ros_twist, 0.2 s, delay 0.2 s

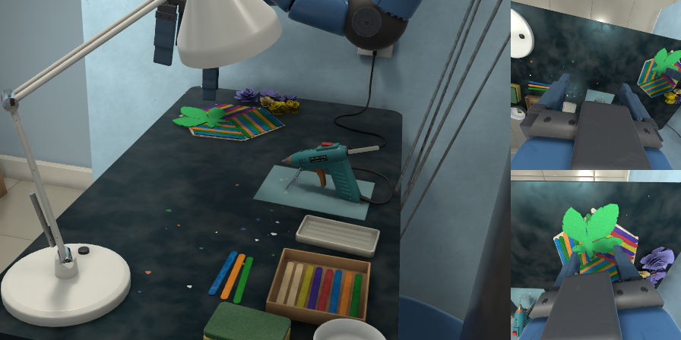R 558 -184 75, 0 0 -100, 19 -98 0, 64. L 529 145 256, 12 -2 -99, 0 -100 2, 94. Camera 197 1105 534, 17 -88 -44, -97 -22 6

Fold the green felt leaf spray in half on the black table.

right_twist: {linear: {x: 0.025, y: 0.001, z: -0.121}, angular: {x: 0.00, y: 0.00, z: 0.00}}
right_gripper: {position: 0.064}
left_twist: {linear: {x: 0.000, y: 0.000, z: 0.000}, angular: {x: 0.00, y: 0.00, z: 0.00}}
left_gripper: {position: 0.094}
